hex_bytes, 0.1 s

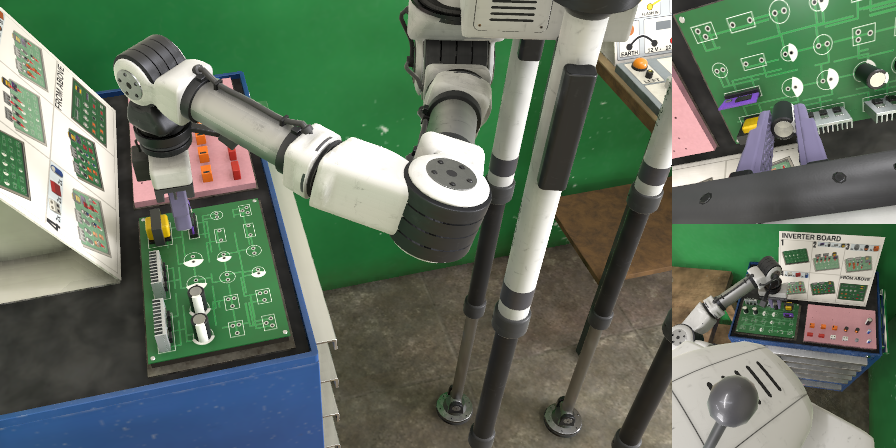R -221 675 719, -1 100 0, 23 0 -97, 21. Base. Camera 1732, -1 70 72, 100 2 0

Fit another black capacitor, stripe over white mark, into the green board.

80388980F800800800FFF800800800
